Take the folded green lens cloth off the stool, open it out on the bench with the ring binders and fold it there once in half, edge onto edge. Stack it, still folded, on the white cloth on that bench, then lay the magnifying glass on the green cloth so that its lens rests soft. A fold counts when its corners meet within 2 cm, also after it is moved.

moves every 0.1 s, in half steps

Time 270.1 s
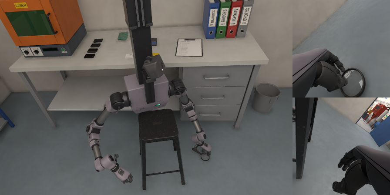C542 R431843419500600500589500455039t515520624i523573626m505574626r489540566l473538560e368792495 L602925510502600499406502533006t515463625i522434625m505450626r489460566l473462559e561807558

Lt500495500i500504500
Lt500495500i500504500
Lt500504500i500505500m500492500
Lt500509500i500501500m500488500
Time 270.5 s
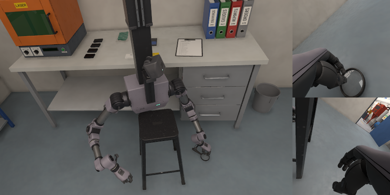C542 R431843419500600500589500455039t515520624i523573626m505574626r489540566l473538560e368792495 L602925510502600499406502533004t515461625i522439625m505445625r489460566l473462559e561807558

Lt500513500i500495500m500486500
Lt500512500i501491500m500488500
Lt500512500i501489500m500489500
Lt500511500i501489500m500489500
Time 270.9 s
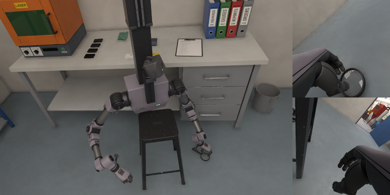C542 R431843419500600500589500455039t515520624i523573626m505574626r489540566l473538560e368792495 L602925510502600499406502533032t515477625i523429625m505430625r489460566l473462559e561807558

Lt500512500i501489500m500489500
Lt500512500i501489500m500489500
Lt500512500i501489500m500489500
Lt500511500i501489500m500489500
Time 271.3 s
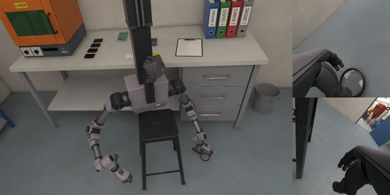C542 R431843419500600500589500455039t515520624i523573626m505574626r489540566l473538560e368792495 L602925510502600499406502533061t515491625i524415625m505415626r489460566l473462559e561807558

Lt500511500i501489500m500489500
Lt500511500i501490500m500489500
Lt500511500i501490500m500489500
Lt500511499m500489500
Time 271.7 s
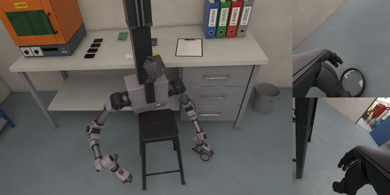C542 R431843419500600500589500455039t515520624i523573626m505574626r489540566l473538560e368792495 L602925510502600499406502533089t515506625i525401625m505401626r489460566l473462559e561807558

Lt500508498i501495500m500491500
Li500495499
Li500496499
hold
Lt500501500
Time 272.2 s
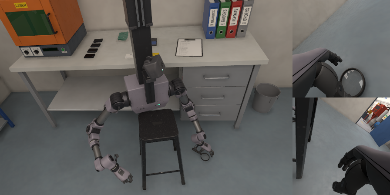C542 R431843419500600500589500455039t515520624i523573626m505574626r489540566l473538560e368792495 L602925510502600499406502533096t515512623i526395624m505394626r489460566l473462559e561807558

hold
hold
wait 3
L500516500
L500532500
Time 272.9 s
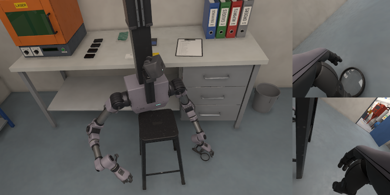C542 R431843419500600500589500455039t515520624i523573626m505574626r489540566l473538560e368792495 L602927510502600499406502533096t515512623i526395624m505394626r489460566l473462559e561808557

L499536498
L499530498
L498522499
L499518502
